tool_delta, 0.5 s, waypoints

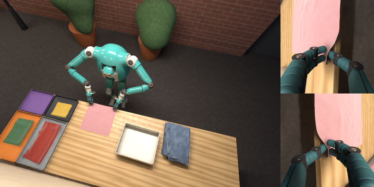R -480 1659 774, 19 70 -69, -16 -67 -72, 2, tips 0 -10 146, 12 8 147, -12 10 147. L -208 1658 712, -47 70 -53, 17 67 72, 4, tips 0 10 145, 12 -10 147, -12 -11 147. Base. Camera 2483, 5 87 48, 100 -5 0

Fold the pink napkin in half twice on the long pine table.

R500494499500500500498t500507500i500492500m500490500 L500504500500500500496t500496500i500510500m500508500 B500500500
